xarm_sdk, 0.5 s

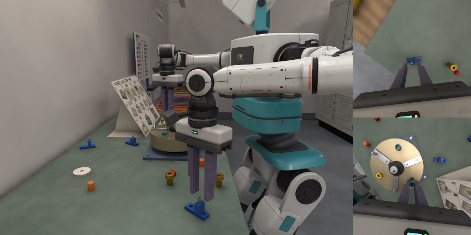R 409 -118 956, 0 0 -100, 73 -68 0, 15. L 384 383 883, 0 -1 -100, 58 -81 0, 34. Base. Camera 509 881 1192, -13 -96 -24, -99 14 -1
right.set_servo_cartesian([409.3, -118.3, 955.7, 180.0, 0.2, 47.0])
right.set_gripper_position(103)
left.set_servo_cartesian([384.4, 382.8, 883.2, 179.8, 0.3, 35.7])
left.set_gripper_position(224)
base.move(0.0, 0.0, 0.0)

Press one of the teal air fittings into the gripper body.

right.set_servo_cartesian([409.2, -118.2, 952.0, 180.1, 0.2, 46.9])
right.set_gripper_position(0)
left.set_servo_cartesian([384.4, 383.6, 875.8, 179.9, 0.2, 35.3])
